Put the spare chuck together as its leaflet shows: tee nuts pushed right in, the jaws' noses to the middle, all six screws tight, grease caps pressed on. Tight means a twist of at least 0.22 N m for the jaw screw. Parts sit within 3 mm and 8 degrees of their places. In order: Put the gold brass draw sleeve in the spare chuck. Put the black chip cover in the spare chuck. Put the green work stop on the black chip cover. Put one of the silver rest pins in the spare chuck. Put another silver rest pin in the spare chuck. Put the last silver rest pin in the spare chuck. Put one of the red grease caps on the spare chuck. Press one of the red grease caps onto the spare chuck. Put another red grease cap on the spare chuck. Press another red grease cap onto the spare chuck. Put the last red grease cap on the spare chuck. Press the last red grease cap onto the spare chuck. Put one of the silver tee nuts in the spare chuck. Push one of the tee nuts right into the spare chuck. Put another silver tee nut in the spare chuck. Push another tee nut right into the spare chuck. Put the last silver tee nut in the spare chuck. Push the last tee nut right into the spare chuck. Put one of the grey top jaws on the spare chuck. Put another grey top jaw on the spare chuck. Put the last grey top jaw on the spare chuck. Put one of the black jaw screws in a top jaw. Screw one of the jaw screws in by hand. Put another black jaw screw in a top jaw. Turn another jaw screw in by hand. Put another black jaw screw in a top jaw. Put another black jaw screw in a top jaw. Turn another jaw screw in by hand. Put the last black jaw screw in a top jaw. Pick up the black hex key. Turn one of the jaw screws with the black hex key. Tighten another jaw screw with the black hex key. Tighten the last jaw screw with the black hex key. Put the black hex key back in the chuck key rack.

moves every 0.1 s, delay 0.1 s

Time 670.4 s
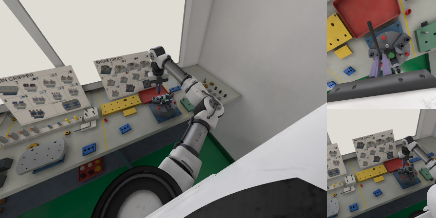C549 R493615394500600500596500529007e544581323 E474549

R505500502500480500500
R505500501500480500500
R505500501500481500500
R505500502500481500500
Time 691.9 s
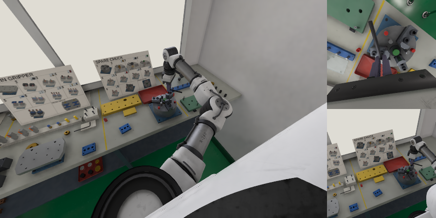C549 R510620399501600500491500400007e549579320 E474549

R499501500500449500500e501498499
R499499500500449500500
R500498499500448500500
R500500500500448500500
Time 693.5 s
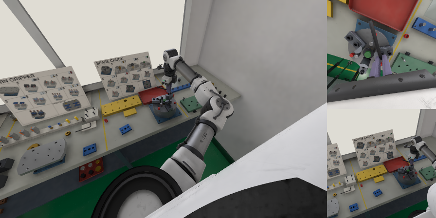C549 R509620399499600500532501595007e549578319 E474549

R500500500500449500500e500497500
R500500500500449500500
R500499501500448500500
R500500500500448500500
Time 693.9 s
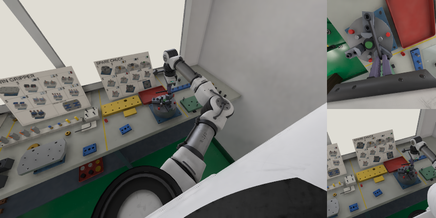C549 R509620398499600499460500592007e549577319 E474549

R500500500500449500500e500498499
R500500500501451500500
R500499500501459500500
R500500500500470500500
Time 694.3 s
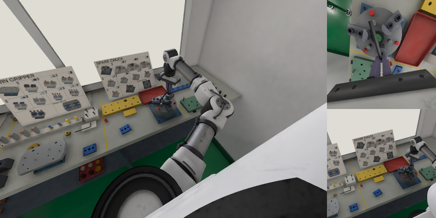C549 R509619398500600500409500542007e549577319 E474549

R500500500500484500500
R500500500500494500500
hold
hold
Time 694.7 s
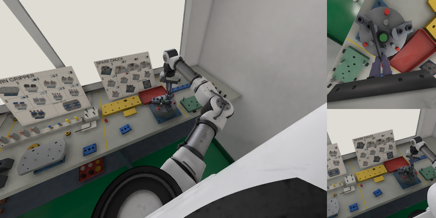C549 R509619398500600499402500522007e549577319 E474549

R500499501500495500500
R500500501500491500500
R500502501500493500500
R500503500500498500500
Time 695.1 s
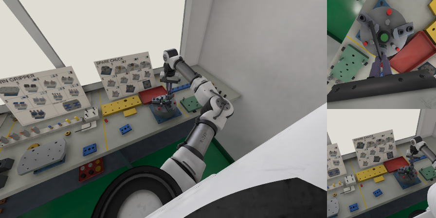C549 R509619398500600499401500514007e549577319 E474549

R500503500500505500500
R500502500500510500500
R500502500500512500500
R500501500500512500500
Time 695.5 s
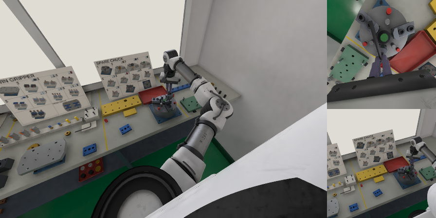C549 R509621398500600499403500525007e549578319 E474549

R500501500500508500500
hold
R500500500500501500500
hold
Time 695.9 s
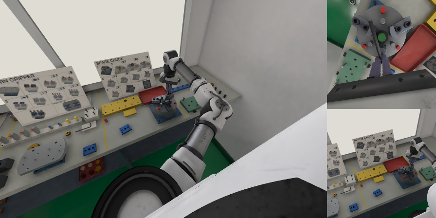C549 R509621398500600500405500532007e549579319 E474549

hold
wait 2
R500501500
R500502500
R500502500
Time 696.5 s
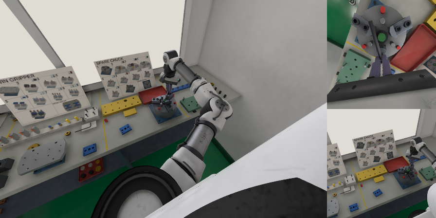C549 R509621399500600500405500532007e549579319 E474549

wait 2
R500500500
R500498500499499500500
R500497499499495500500
R500497499500491500500
R501499499500493500500
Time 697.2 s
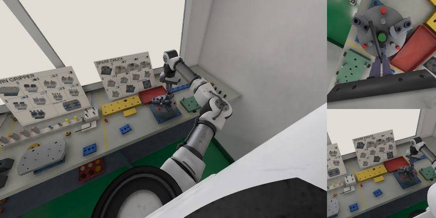C549 R509620398500600499404500528007e549578319 E474549

R501500500500497500500
R500500500
hold
hold
R500501500500499500500
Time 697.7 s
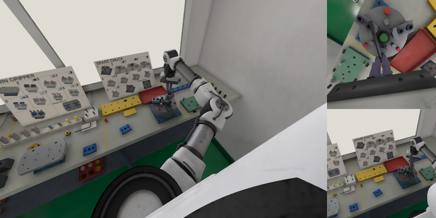C549 R509620398500600499403500523007e549579319 E474549

R500502500e501497499
R500502500500501500500
R500501501500505500500
R500502501500509500500
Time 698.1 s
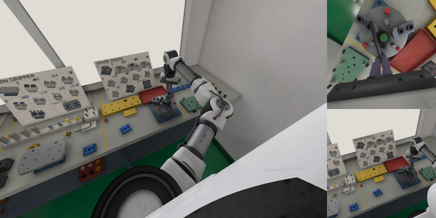C549 R509621398500600499403500525007e549578319 E474549

R500502500500510500500
R501502500500507500500
hold
hold
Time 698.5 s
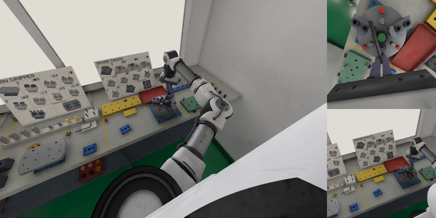C549 R509621398500600499406500535007e549579319 E474549

hold
R501502500500506500500
R501502499500512500500
R501502499500514500500
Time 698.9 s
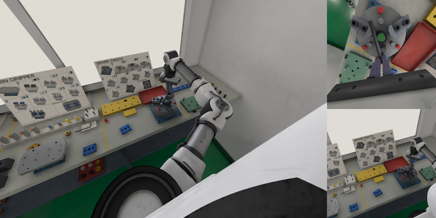C549 R509621398499600499410500543007e549579319 E474549

R500502500500514499500
R500502500500514500500
R500502500499513500500
R500502500499509500500e500498500
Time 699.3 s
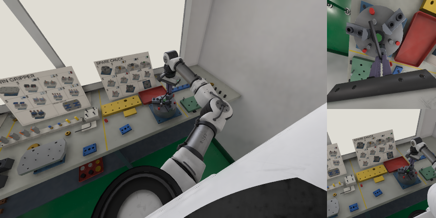C549 R509621398499600499420500560007e549580319 E474549

hold
hold
hold
R500504500500506500500
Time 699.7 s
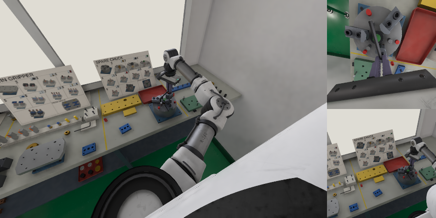C549 R509619398500600499422500562007e549577319 E474549

R500504500500511500500
R500504500500514500500
R500504500500514500500
R500504500500514500500
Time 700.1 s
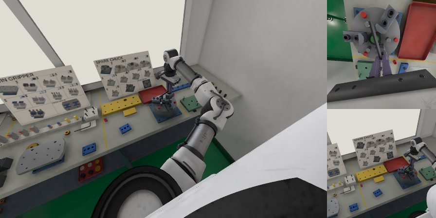C549 R509619398500600500434500575007e549578319 E474549

R500504500500514500500
R500504500499509500500
hold
hold
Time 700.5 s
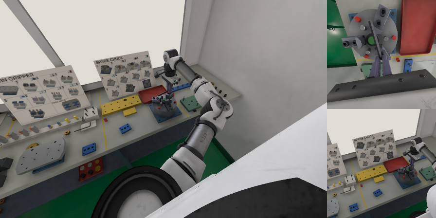C549 R509619399500600499445500583007e549578319 E474549

R500504500500506500500
R500504500500512500500e501499499
R500504500500514500500
R500504500500514500500
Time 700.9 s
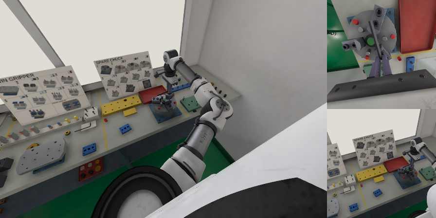C549 R509621399500600500458500591007e549579319 E474549

R500504500500514500500
R500504500500514500500
R500504501500509500500
hold
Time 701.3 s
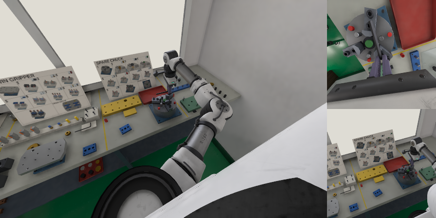C549 R509621399500600500473500596007e549580319 E474549

hold
R500503501500506500500
R500503501500512500500
R500503500500514500500
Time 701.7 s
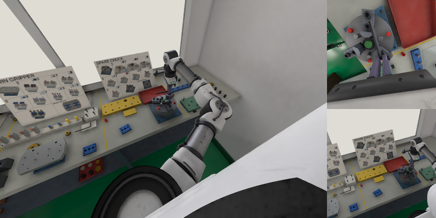C549 R509621399499600500484500599007e549580319 E474549

R500503500500514500500
R500503500500514500500
R500503500499514500500
R500503500499509500500
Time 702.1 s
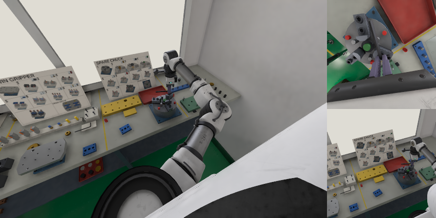C549 R509621399500600500501500600007e549581319 E474549

hold
hold
R499500500
R499498500
R499496500
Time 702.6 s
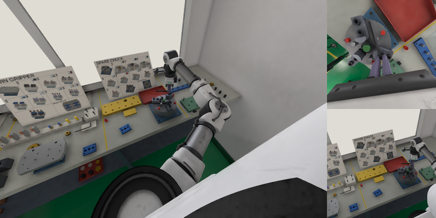C549 R509621399500600500504500600007e548581320 E474549

R500494500
hold
hold
hold
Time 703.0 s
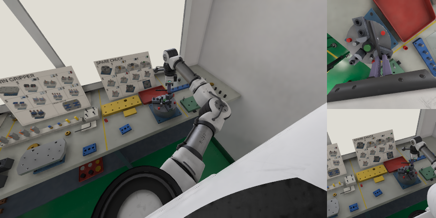C549 R509619399500600500504500600007e548580320 E474549

R500500500500491500500
R500500500500479501500
R500500500500466501500
R500500499500458500500
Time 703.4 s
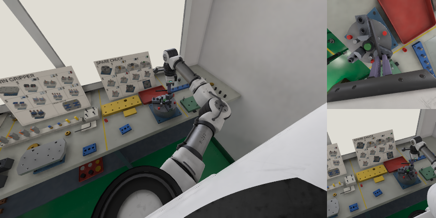C549 R509619399499600499484501599007e548580320 E474549

R500500499501454500500
R500500500501452500500
R500500501500452500500
R500500501500454500500
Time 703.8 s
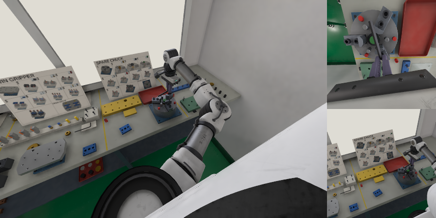C549 R509619398499600499426500567007e548580320 E474549

R500500500500462500500
R500500500500472500500
R500499500500485500500
hold
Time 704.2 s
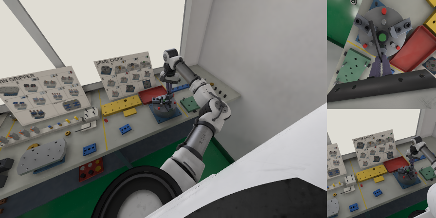C549 R509619398500600499403500523007e548580320 E474549

R500500500500499500500
hold
hold
hold
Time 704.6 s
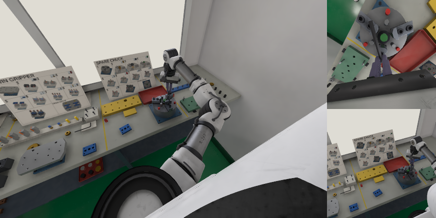C549 R509619398500600499402500521007e548580320 E474549

hold
R500499499
hold
R500499500
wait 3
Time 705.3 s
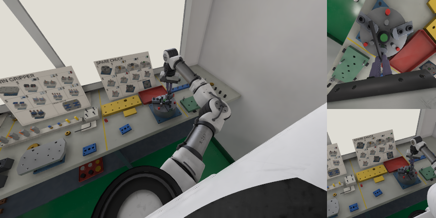C549 R509619398500600499402500521007e548580320 E474549

R501501500500492500500
R501502500500485500500
R501503500500481500500
R501503500500482500500
